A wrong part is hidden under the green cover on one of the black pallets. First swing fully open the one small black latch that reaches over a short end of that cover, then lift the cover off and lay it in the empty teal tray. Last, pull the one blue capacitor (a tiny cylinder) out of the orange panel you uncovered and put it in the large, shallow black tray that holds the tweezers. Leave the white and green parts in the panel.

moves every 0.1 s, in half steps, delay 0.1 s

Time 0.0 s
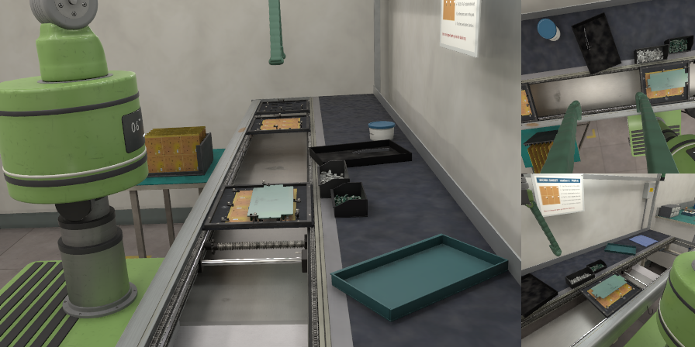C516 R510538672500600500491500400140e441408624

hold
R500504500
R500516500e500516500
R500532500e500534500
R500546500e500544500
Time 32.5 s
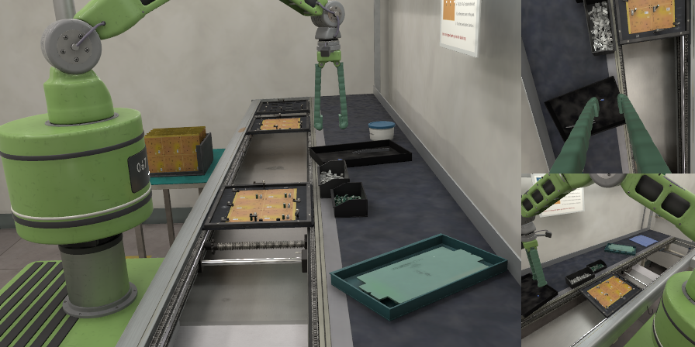C516 R546588663500600500400500510050e469464624

hold
R500500500
hold
hold
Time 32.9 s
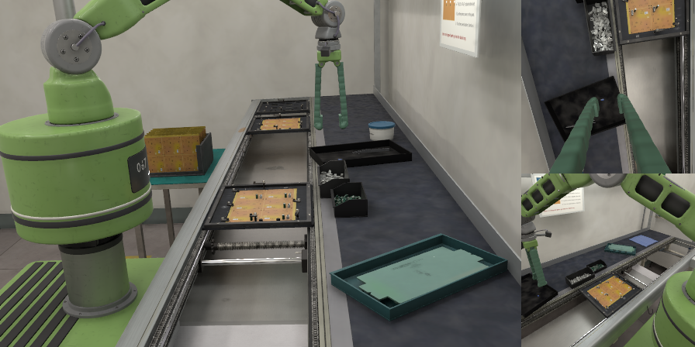C516 R546588663500600500400500510050e469464624

hold
hold
hold
hold
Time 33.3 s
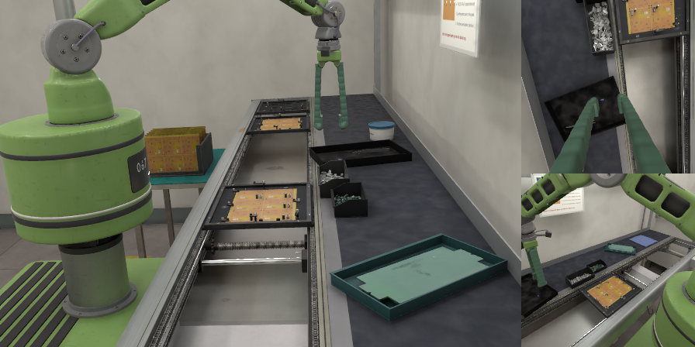C516 R546588663500600500400500510050e469464624

hold
hold
hold
hold
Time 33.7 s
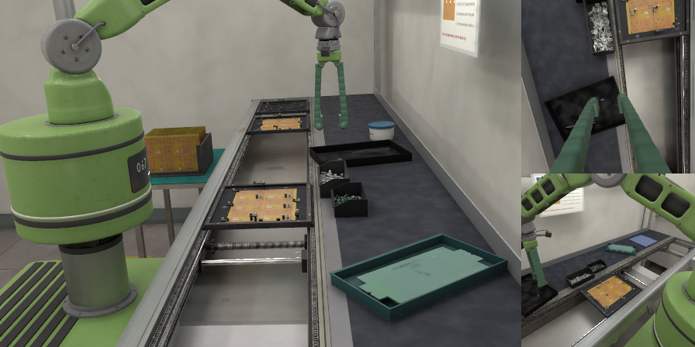C516 R546588663500600500400500510050e469464624

done
